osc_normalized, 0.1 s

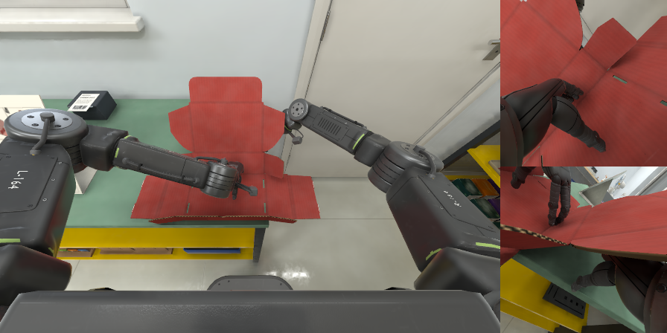R 587 -46 778, 1 10 -99, 9 99 10, 81, tips 15 24 105, 23 120 82, 4 129 86, -15 122 82, -32 104 71. L 435 40 784, 0 0 -100, -99 17 0, 81, tips 13 10 103, 18 -89 104, 3 -90 106, -10 -90 102, -24 -88 86. Base. Head 0 54. Camera 127 0 1308, 58 0 -81, 0 -100 0

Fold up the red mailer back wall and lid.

[0.000, 0.000, 0.000, 0.000, 0.000, 0.000, -1.00, 0.000, 0.000, 0.000, 0.000, 0.000, 0.000, 0.000, 0.000, 0.000, 0.000, 0.000, 0.000, 0.000, 0.000, 0.000, -0.007, 0.000, 0.003, 0.000, 0.000, 0.000, -1.00, 0.001, -0.021, 0.006, 0.000, 0.025, 0.006, 0.006, 0.031, -0.007, 0.001, 0.026, 0.000, 0.001, 0.019, 0.013, 0.000, 0.000, 0.000, 0.000, 0.000]
